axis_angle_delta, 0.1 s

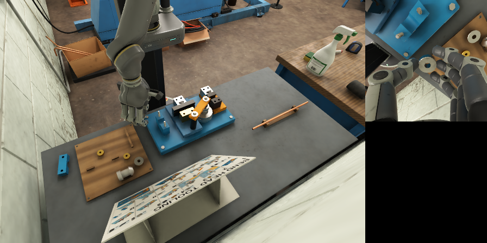R 483 -208 135, 1 -1 -100, 68 -73 1, 33, tips 0 -26 176, 30 20 177, 0 30 179, -30 21 177. Base. Camera 967 -287 729, -51 29 -81, 47 88 2

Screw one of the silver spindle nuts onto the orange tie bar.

position: 1.0 5.4 1.5; rotation: 0.03 0.02 1.00 14.0; gripper: 1.9; thumb: 0.0 0.3 -0.1; index: 0.0 0.2 0.0; middle: 0.0 -0.9 -0.2; ring: 0.0 0.2 0.0
base: 0.0 0.0 0.0
